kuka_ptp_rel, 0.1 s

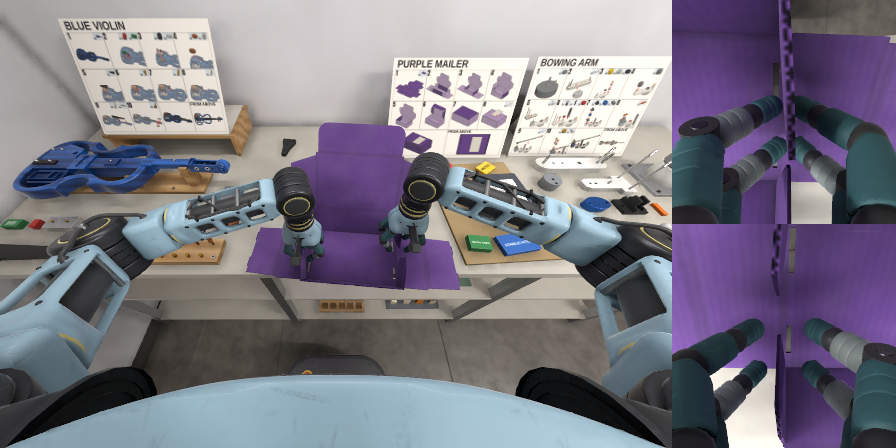R joints 63 47 -73 115 72 -94 -23, 416 -158 45, 0 0 -100, 6 100 0, 28, tips 19 -22 131, 19 22 131, -19 22 131, -19 -22 131. L joints 61 33 -76 112 66 -97 -19, 397 75 29, 0 0 -100, 6 100 0, 3, tips 19 11 130, 19 -9 129, -19 -4 130, -19 11 131. Torso joints 701. Base. Head 0 55. Camera 126 0 541, 57 0 -82, 0 -100 0

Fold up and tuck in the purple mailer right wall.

R: PTP_REL {A1 0.02, A2 0.01, A3 0.02, A4 -0.08, A5 0.03, A6 0.00, A7 -0.08}
R: GRIP(27.9)
L: PTP_REL {A1 -0.37, A2 -0.09, A3 -0.33, A4 -0.52, A5 -0.52, A6 0.55, A7 -0.30}
L: GRIP(46.2)
L: SET_thumb({thumb_x 0.0, thumb_y 12.8, thumb_z 0.1})
L: SET_index({index_x 0.0, index_y -13.8, index_z 0.8})
L: SET_middle({middle_x 0.0, middle_y -13.0, middle_z 0.1})
L: SET_ring({ring_x 0.0, ring_y 12.1, ring_z 0.0})
